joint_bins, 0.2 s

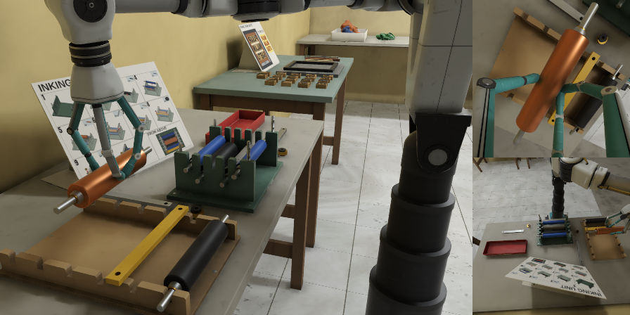R joints 88 -23 -86 30 -102 94 57, 569 250 162, 3 -12 -99, -100 6 -4, 34, tips 0 -29 199, 6 20 194, -3 20 193. Torso joints 372. Camera 179 836 457, 24 -90 -37, -97 -26 0

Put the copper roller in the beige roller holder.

127 131 127 135 127 126 132 29 128 128 128 128 128 128 128 128 128 128
